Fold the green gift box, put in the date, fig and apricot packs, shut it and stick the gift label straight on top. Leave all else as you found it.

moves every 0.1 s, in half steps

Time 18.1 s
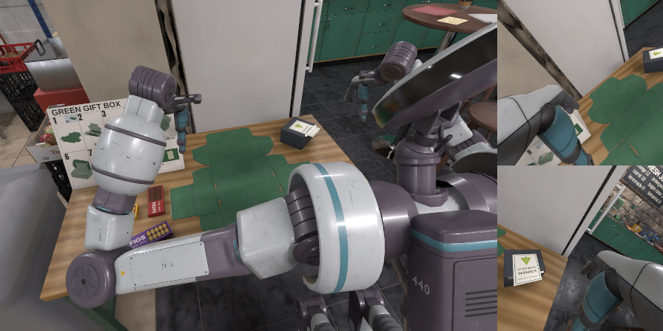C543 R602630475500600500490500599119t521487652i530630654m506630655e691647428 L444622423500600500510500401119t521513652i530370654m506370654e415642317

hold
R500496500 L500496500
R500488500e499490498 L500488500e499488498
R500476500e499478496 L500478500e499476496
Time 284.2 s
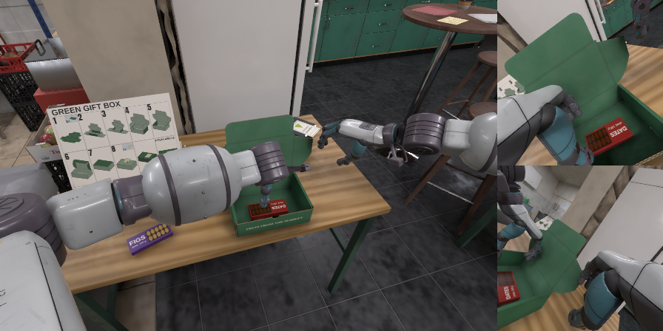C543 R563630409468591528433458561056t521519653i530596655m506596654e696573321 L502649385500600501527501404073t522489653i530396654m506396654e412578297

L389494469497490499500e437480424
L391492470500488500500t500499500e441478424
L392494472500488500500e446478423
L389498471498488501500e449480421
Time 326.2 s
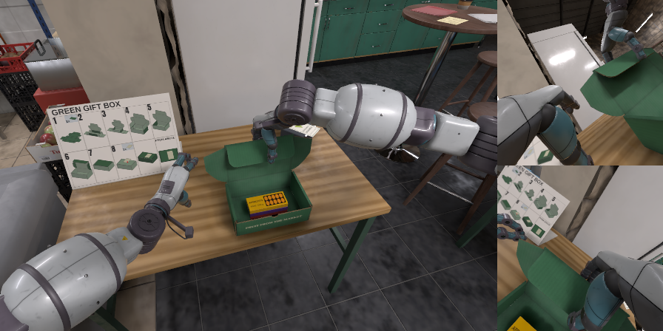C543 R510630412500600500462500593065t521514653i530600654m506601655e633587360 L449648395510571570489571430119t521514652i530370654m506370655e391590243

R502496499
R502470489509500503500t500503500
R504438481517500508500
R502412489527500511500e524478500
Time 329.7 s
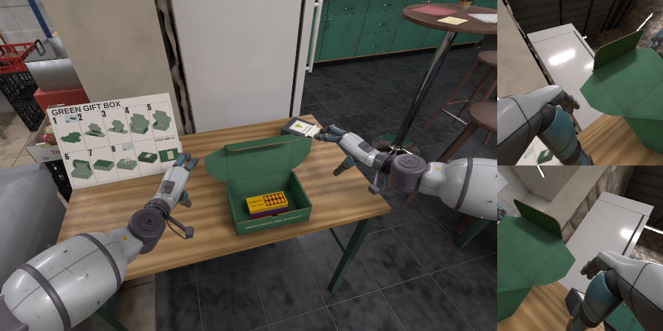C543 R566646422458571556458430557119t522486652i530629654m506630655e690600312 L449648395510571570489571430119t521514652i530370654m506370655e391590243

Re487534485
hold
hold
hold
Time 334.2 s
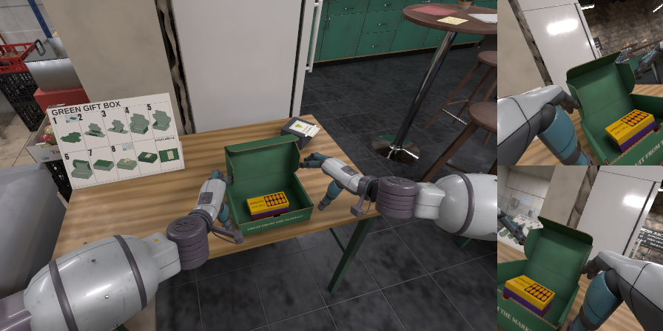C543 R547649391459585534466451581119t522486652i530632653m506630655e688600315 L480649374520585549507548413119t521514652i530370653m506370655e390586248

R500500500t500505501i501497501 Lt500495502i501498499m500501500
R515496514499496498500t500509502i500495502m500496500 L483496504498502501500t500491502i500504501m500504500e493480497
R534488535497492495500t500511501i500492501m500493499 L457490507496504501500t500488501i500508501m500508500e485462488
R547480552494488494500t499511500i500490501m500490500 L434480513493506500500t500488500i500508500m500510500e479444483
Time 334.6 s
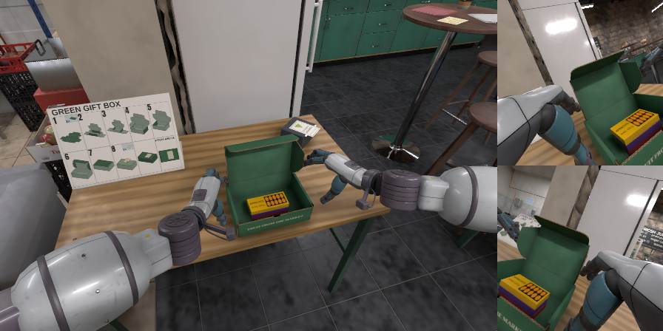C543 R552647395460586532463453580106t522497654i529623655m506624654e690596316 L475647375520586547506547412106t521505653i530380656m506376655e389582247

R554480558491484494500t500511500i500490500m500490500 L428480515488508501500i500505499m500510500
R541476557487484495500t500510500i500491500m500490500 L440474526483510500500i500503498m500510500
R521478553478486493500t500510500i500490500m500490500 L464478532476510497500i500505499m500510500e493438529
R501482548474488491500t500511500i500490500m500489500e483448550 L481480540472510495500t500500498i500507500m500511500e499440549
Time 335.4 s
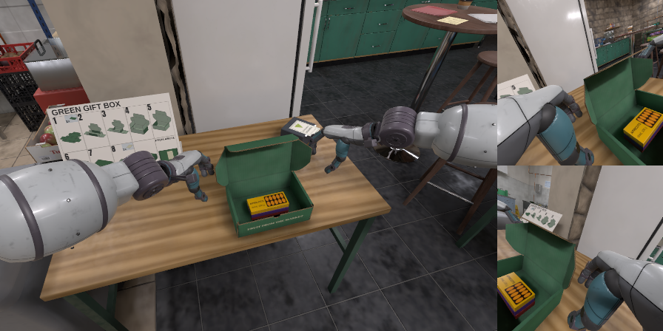C543 R556640412467594497444483581063t522516653i529600655m506600654e686575332 L464641387531594513494516401068t521488653i530399655m506400655e387557261

R484486530473490492500t500502500 L497486536472508495500t500491500i500504500
R484488530473490492500m500499500 L499486537472508495500t500497500i500504500
R482488531472490490500t500512499i500492499m500496499 L499488537472510495500t500497500e527478561
R481486532472490490500t500500499i501499500m500499500 L499486537469510494500t500495499i500504499m500502499e528504556
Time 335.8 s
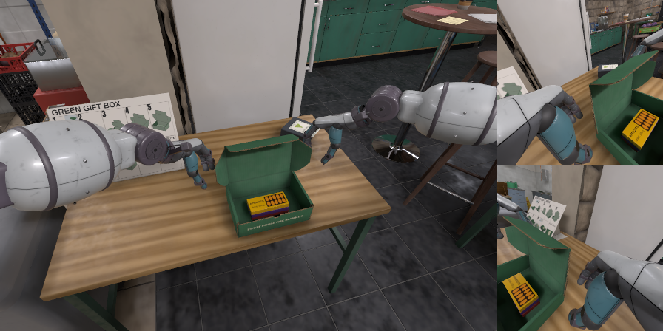C543 R553638417474593476438503578051t522523653i529593654m506596654e677572342 L464638393534594493488497401059t522482653i530403655m506403655e392546275

R479486536468488488500t500499500 L499486537467512494500t499500500i500501500m499500500e533516562
R478484539468488488500 L501482540466512492500t499500500e540512570
R479488536468488488500 L502488539466512492500t500501500m500499500
R485488527474490491500 L501486533474510494500
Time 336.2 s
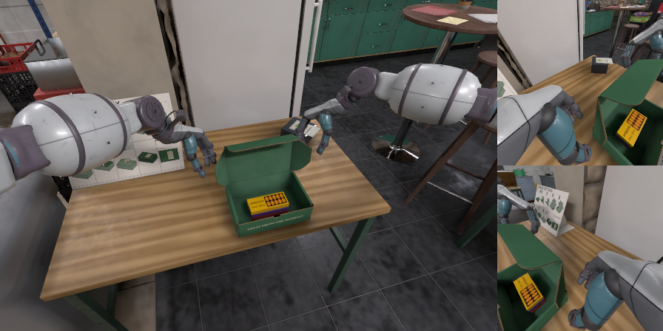C543 R549635424484587453433525570056t521519653i530596655m506596654e661571353 L464634401538587468479475406057t521481653i530403655m505403654e400549288

hold
L500498500
hold
hold
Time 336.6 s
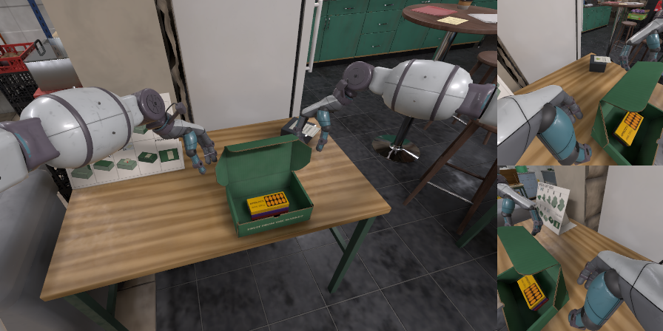C543 R549634424486586450432528568056t521519653i530596655m506596654e657571356 L464634401538586465477472407057t521481653i530403655m506403654e402550292

hold
hold
R498506504 L498504504
L498502501
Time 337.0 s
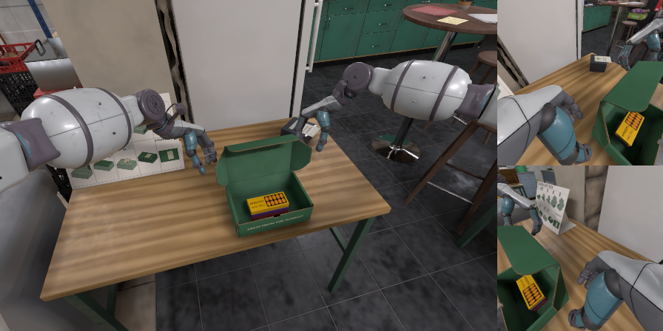C543 R548635425486586450432528568056t521519653i530596655m506596654e657571356 L463634402538586465477472407057t521481653i530403655m506403654e402550292

hold
hold
hold
R480502492 L525502505
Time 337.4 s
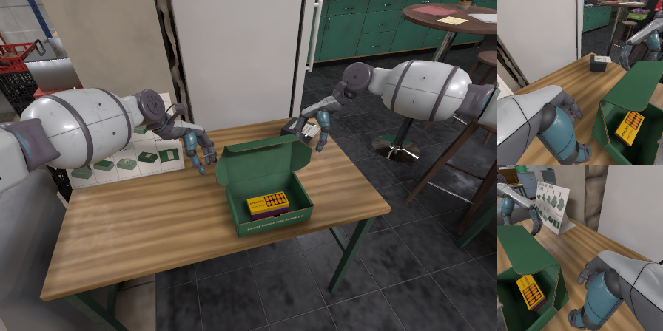C543 R548635424486586450432528568056t521519653i530596655m506596654e657571356 L464634401538586465477472407057t521481653i530403655m506403654e402550292

R458502485 L548502506
R449502474 L560502503e515490522
R457500471e490496507 L554500497
R460498469504500502500e497494502 L550498492504500502500
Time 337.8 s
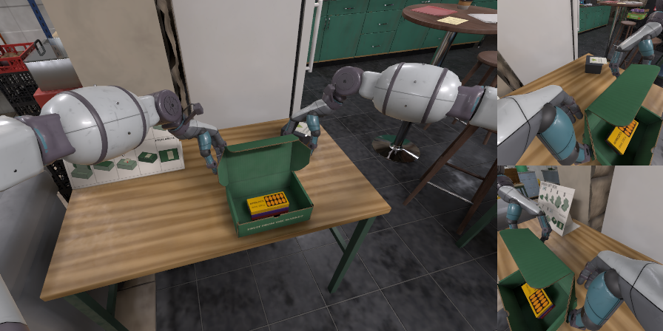C543 R539635419486586450432528568056t521519653i530596655m506596654e654572357 L475635402538586465477472407057t521481653i530403655m506403654e405548296

R463496470508500502500 L547498490508498502500
R469498468512500504500 L542500486512498504500
R476502465518500505500 L535506481517500503500
R493506464524500508500 L525504473526500506500
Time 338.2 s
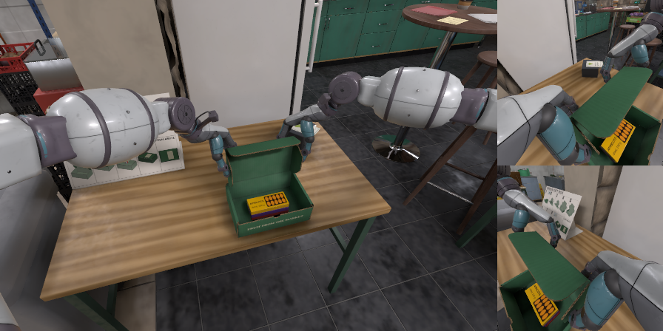C543 R533635413484590460431519570057t520519653i530596655m506596654e656572356 L483635399535590474478481404058t520481653i530403655m506403654e404545295

R505508461530500509500 L516508463533500509500t502499501
R512510458533500509500 L512506458533500509500
R511510459533500509500t502501500 L512510458530500509500e476482465
R510514462531500510500i499500500e550508464 L513514462529500507500t502499500e475512459
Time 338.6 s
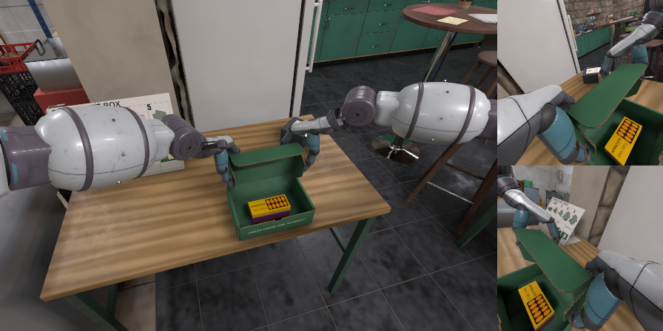C543 R535637406478596481431498572057t521519653i530597655m506596654e667573349 L485637392529596496479502402058t521481654i530403655m506403654e399541287

R510516464528500510500 L513518465529502507500e470556448
R509516467530500509500 L509516467532500508500e467588438
R508522466533500509500 L509522467534500508500
R508524466534500511500 L509524467536500510500i501501499
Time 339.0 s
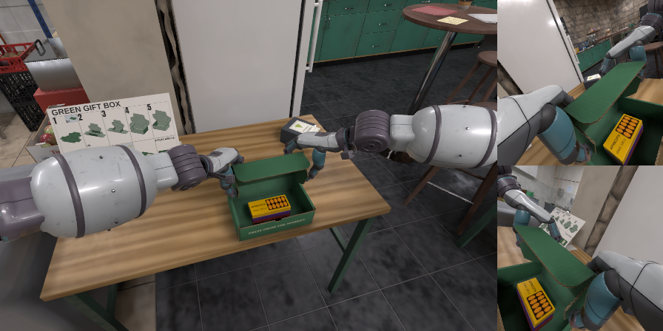C543 R536641400471596503431477569057t521519653i529597655m506596654e676577342 L487640386523596517477523405058t521481654i530402655m506403654e393555275

R509524470537500511500 L509524470536500510500i501502499
R508528473536500510500 L508528473537498509500
R506530477534500511500i501499499 L506532477536498510500i500502500
R504526481530500509500t501501500i501498499 L502528482533498509500
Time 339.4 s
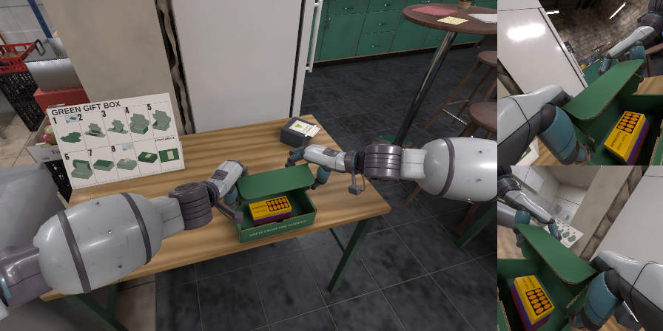C543 R538645395464590526434456561058t521519653i530597654m506596654e682588331 L489645381517590540475543413058t522481654i530402654m506403654e391575262

R502518489518500505500 L499520491
R501510497t501502500 Lt501499499
Li500503500
Ri500498501 L498506501500500500500
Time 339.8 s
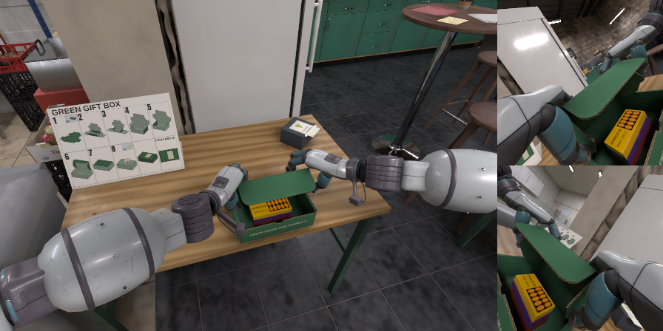C543 R538646395463588530434452558057t521519653i530597654m506596654e683593327 L489646381516588545475548416058t522481653i530403654m506403654e392582258

Lt501498500
hold
Ri500497500
R501502497 L501502497i500502500
R504504488503500501500 L504502488503500501500t500499500
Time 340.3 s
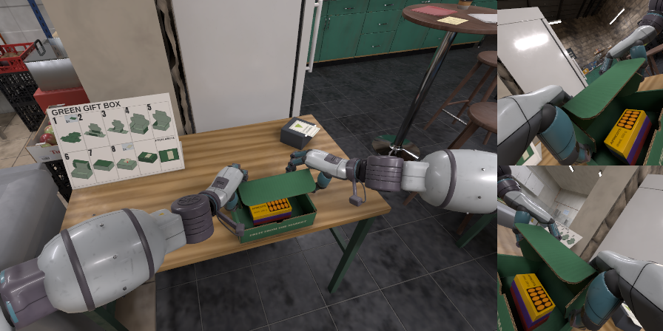C543 R538646395463588530434452559057t521519653i530597655m506596654e683594326 L489646381516588545475548416057t522481653i530403654m506403654e392582258

R506506477506500501500e509508482 L508504476504500502500i500502501e497506485
R509506470506500501500 L509504470504500502500t500499501
R508502473504502502500 L509502474504500502500i500503500
R504504485 L507504486503500501500
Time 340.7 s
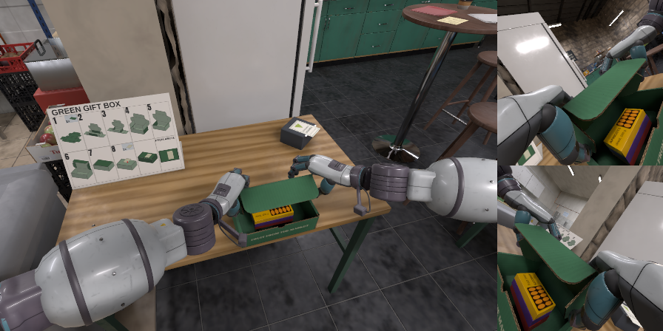C543 R539647389462586533435450557057t521519653i530597655m506596654e685596322 L490647376515587548474550417058t521481654i530403655m506403654e391584254

Ri500497499 L502502496t501498500
hold
hold
R502506499 L500506500
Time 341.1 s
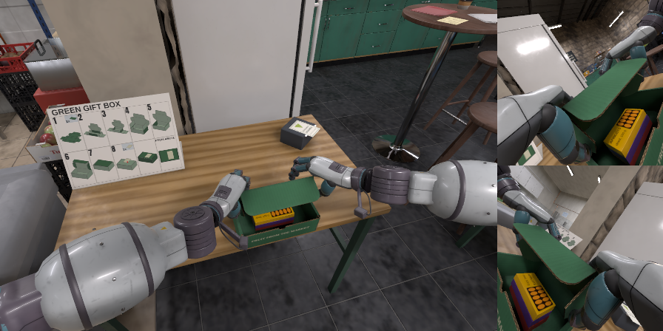C543 R539647389462586534435449557056t521519653i530596654m506596654e686596322 L490647375515586549474551418057t521481654i530404655m506403654e391584254

R502510499 L500510500
R502514499 L500514500t502499500i499502500
R500512500i500498500 L500514500
Lt501499499
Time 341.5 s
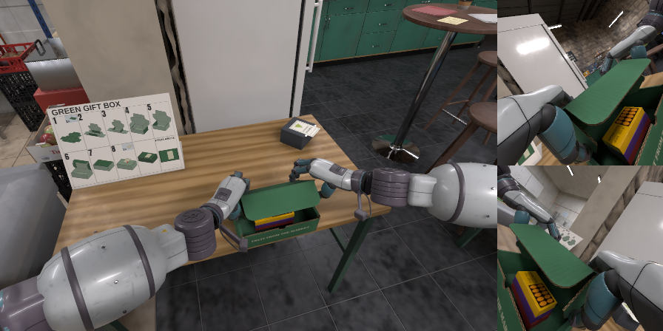C543 R540649389462586534436449557056t521520653i530596654m506596654e686597321 L490649375515586549474551418057t522481654i529404655m506403654e392586253

hold
Rt501500500i500498501 Li501502499
hold
L498502501
L491494501
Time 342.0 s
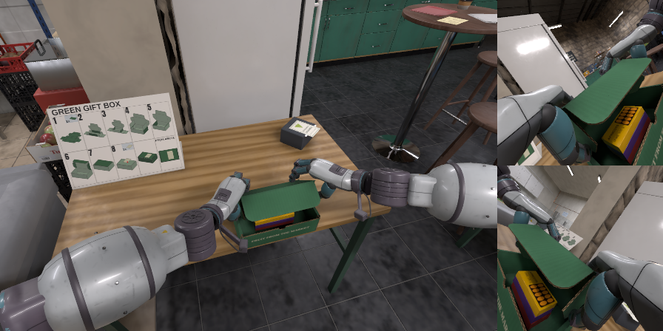C543 R540649389462586533435449557056t521520653i530597655m506596654e686597321 L490649375515586549474551418057t521481653i530403654m506403654e392586253

L482486498497500499500
L472476487493500497500i500502500
Rt501499500i500498499 L466468475491498497500t501499501i500499501
L462458468488490493500t500500501e476448468
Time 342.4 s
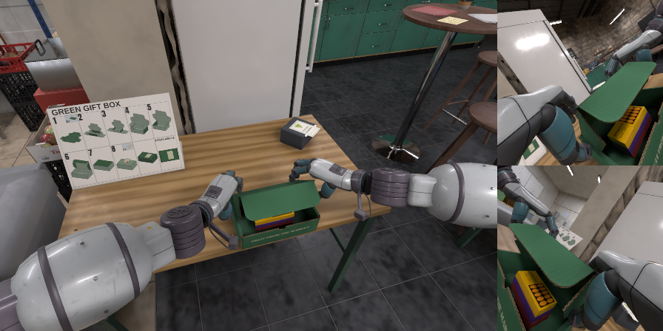C543 R540649389462586533436449557056t522520653i530597655m506596654e686597321 L484644371516588545476547415056t522480653i530404655m506403654e389580249

L464448469489480488500e479454466
L475442474488472489500t499501500
L490438478487468495500
L518438483481470503500
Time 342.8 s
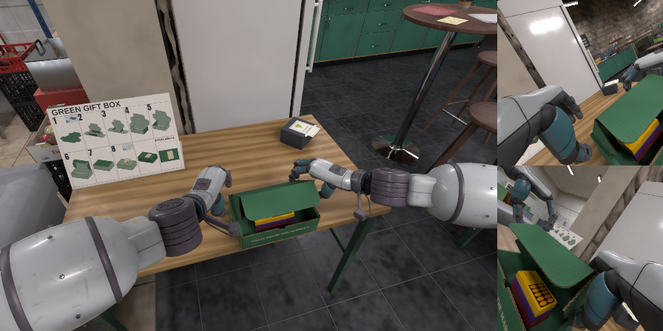C543 R540649389462586534435450557056t521520653i530597654m506596654e686597321 L480632365513591540497541409057t521481653i530404655m506403654e386572245

L545442489476474511500
Ri501498500 L570450496476480518500e532490623
Rt501499501 L587462499481484518500e549500641
L595482501492488513500e558520632
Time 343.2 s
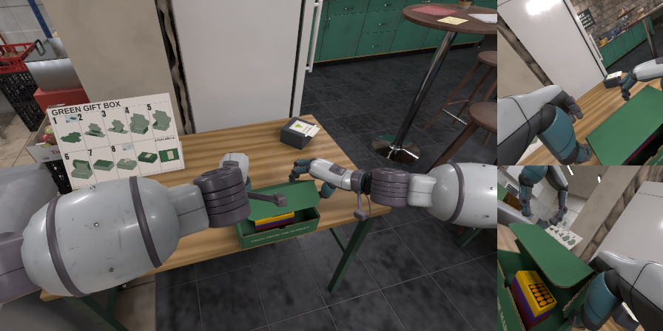C543 R540649389462586534436450557056t522520653i530597654m506596654e686597321 L494623364500596528507528404057t521481653i530404655m506403654e391570265

L599502500504492507500e565542613
Rt500498500i500497500 L600514502511494505500e570554600
L600516502512494504500e575556594
Rt500497500 L590514502511494502500e574552581
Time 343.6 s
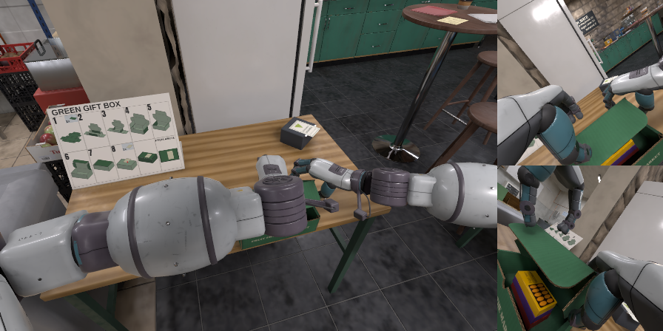C543 R540649389462586533435450557056t522520653i530596655m506596654e686597321 L513625364496594534511534407057t521481653i530404655m506403654e405580286

R499504498 L575512500510496500500e564544563
L543506500
Ri500497500 L516502499
hold
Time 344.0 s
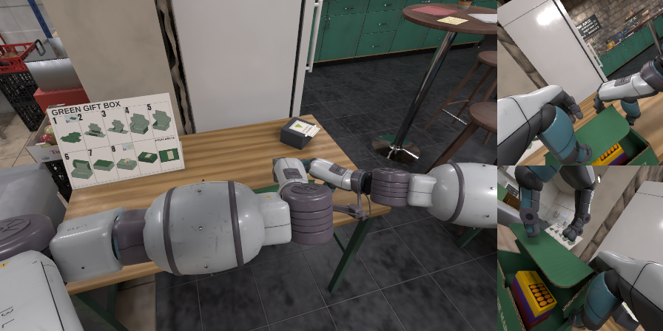C543 R540649389462586533436450557056t521520653i530597655m506596654e686597321 L521626364495593537512537408057t521481653i530404655m506403654e413586295

Rt500497500i499497500 L499500498500500500500
hold
Ri500498500 L499504503
L496518512497500499500
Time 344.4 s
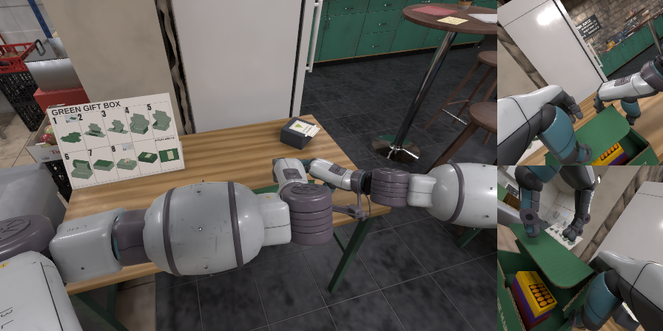C543 R540649389462586534436449557056t521519653i529596655m506596654e686597321 L521627365495593537512537408057t521481653i530404655m506403654e413586295

L492534520496498501500
L493542522500500500500e502514492
L497544517507500500500e500518490
L495542513513500501500e500522486
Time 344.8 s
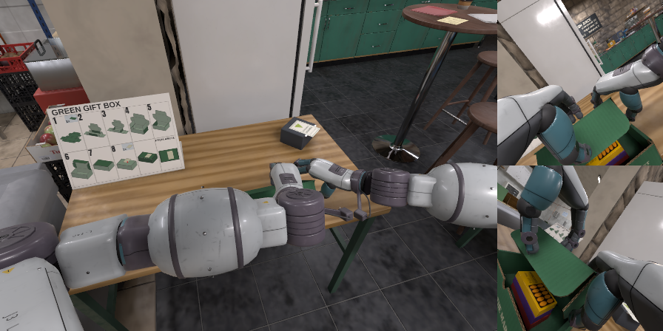C543 R540649389462586534436449557056t521519653i530596655m506596654e686597321 L520635369495592538512539409057t521481653i530404655m506403654e414589293

L496544508514500503500t501500500e502528484
L494540509513500501500e502526484
L497542507510500500500e503524486
Ri500501500 L498538501507500500500e502522489
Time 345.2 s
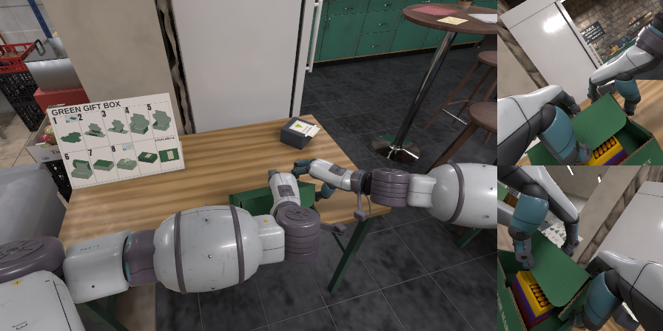C543 R540649389462586533435450557055t521520653i530595655m506596654e686597321 L519642370494589546512546412058t522481653i530402655m506403654e414594291

Ri500502500 L499534496507500500500i500501499
Rt501496501 L499522496
L500510500503500501500
Rt502495501 Lt500499499
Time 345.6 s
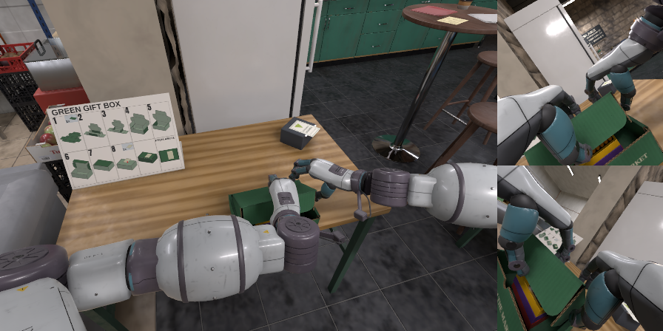C543 R540649389462586533435450557056t521520653i530596655m506596654e686597321 L519645370494587548512549413059t522482653i530402654m506403654e415597289

Li500502500
R502504503 Lt499498500
R519504507 Lt500495500i500503500m500501500
R538500510 L500504500497500499500t500493500i500504500m500502500
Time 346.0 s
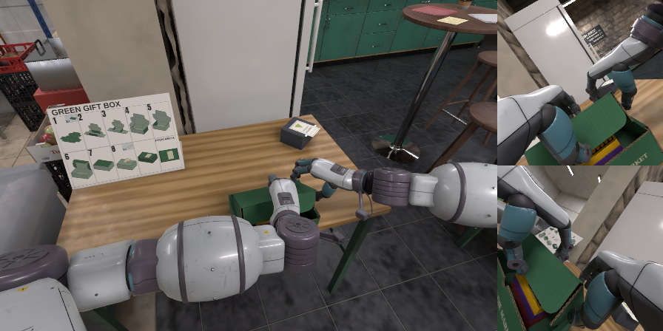C543 R542649389462586533435450557056t523519654i530596655m506596654e686596321 L519646370494587548512549414058t522481653i530402654m506403654e415597289

R559488516 L502512499489500498500t500494500
R568472519t499499500 L503520498479500497500
R568464519t499502499 L504522495469500497500t500497500e503484515
R557468517t499503499 L505520489464500497500e502478518
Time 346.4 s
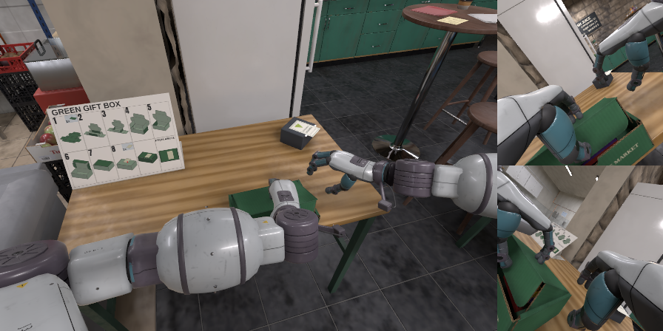C543 R555643392462586534436449557058t522517654i530596655m506596654e695587316 L520649368495594535513535407054t522478653i530405654m506404654e415596290

R532482512 L505518487463500496500i500501500e504480517
R512494507 L504518485463500496500t500499500m500501500e503484515
L503520486466500496500t499500500i500499500e502488513
L503520491471500496500t499504500m500501500e503492512
